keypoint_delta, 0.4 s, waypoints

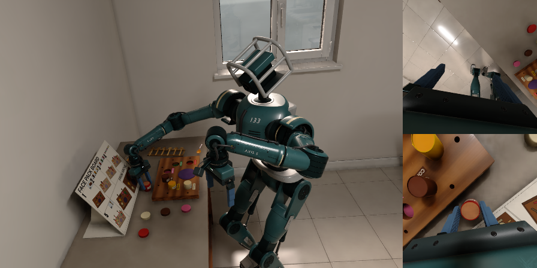R -377 983 1309, 22 97 -12, -50 1 -87, 45. L 4 666 812, 0 100 0, -52 0 86, 110. Base. Camera 1017, -4 47 88, 100 9 0

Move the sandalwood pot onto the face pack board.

R500494500493500489506500511 B500500500
